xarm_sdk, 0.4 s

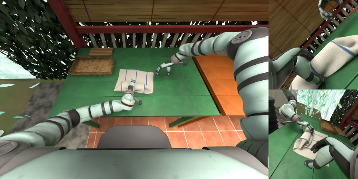R 509 -197 109, -40 8 -91, 27 96 -4, 34, tips 13 16 104, 17 62 105, 4 63 105. L 474 8 33, 55 -6 -83, -83 9 -55, 56, tips 12 -1 104, 18 -70 105, 3 -70 105. Base. Head 0 55. Camera 102 -1 607, 51 0 -86, 0 -100 0
right.set_servo_cartesian([509.3, -197.4, 109.4, -177.5, -24.2, 163.1])
right.set_gripper_position(356)
right.move_thumb(12.7, 16.0, 104.3)
right.move_index(17.4, 62.2, 105.4)
right.move_middle(3.7, 62.5, 104.9)
left.set_servo_cartesian([473.7, 7.6, 32.8, -146.3, -0.2, -96.2])
left.set_gripper_position(589)
left.move_thumb(12.4, -1.4, 104.1)
left.move_index(17.6, -69.8, 105.4)
left.move_middle(3.3, -70.0, 105.5)
base.move(0.0, 0.0, 0.0)
head.move(0.0, 54.9)

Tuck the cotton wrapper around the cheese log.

right.set_servo_cartesian([509.7, -197.5, 109.3, -177.5, -24.2, 163.1])
right.set_gripper_position(360)
right.move_thumb(12.7, 15.4, 104.3)
right.move_index(17.4, 62.5, 105.4)
right.move_middle(3.9, 63.2, 104.8)
left.set_servo_cartesian([470.7, 8.4, 35.0, -146.1, -0.2, -96.1])
left.set_gripper_position(434)
left.move_thumb(12.4, -3.4, 104.1)
left.move_index(17.6, -66.8, 105.4)
left.move_middle(3.2, -67.8, 105.5)
base.move(0.0, -0.2, 0.0)
head.move(-0.1, 54.9)
